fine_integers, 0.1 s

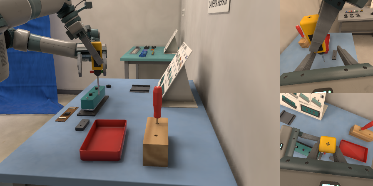R 621 -229 241, 52 4 -86, 8 -100 0, 42. L 590 -227 191, 7 -86 -50, -100 -8 0, 86. Camera 695 -1205 402, 8 95 -30, 100 -9 0
62052,-22946,24057,-30025,-1132,-8390,4187,58953,-22716,19118,16539,-15284,9589,8564

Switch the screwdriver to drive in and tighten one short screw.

62012,-22939,24165,-30023,-1132,-8396,3196,58911,-21935,19097,16530,-15283,9585,8564
